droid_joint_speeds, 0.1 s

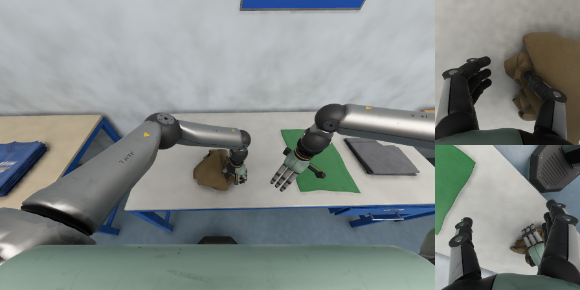R joints 100 61 -114 123 -75 -5 16, 420 -303 1006, 1 0 -100, -70 71 -1, 126, tips 0 -75 145, 23 74 147, 0 74 147, -23 74 147. L joints 78 -9 -117 66 -62 -1 70, 478 -91 849, 0 -1 -100, 15 99 -1, 59, tips 0 40 145, 23 -37 147, 0 -37 147, -23 -37 147. Torso joints 859. Base. Head 0 52. Camera 131 -3 1579, 61 0 -79, 0 -100 0

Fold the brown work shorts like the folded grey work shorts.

[0.00, 0.00, 0.00, 0.00, 0.00, 0.00, 0.00, 0.00, 0.000, 0.000, 0.000, 0.000, 0.000, 0.000, 0.000, 0.000, 0.000, 0.000, 0.000, 0.000, -0.05, -0.02, -0.03, -0.08, 0.03, 0.00, -0.04, 0.53, 0.000, 0.000, 0.000, 0.000, 0.000, 0.000, 0.000, 0.000, 0.000, 0.000, 0.000, 0.000, 0.000, 0.000, 0.000, 0.00, 0.00, 0.00]
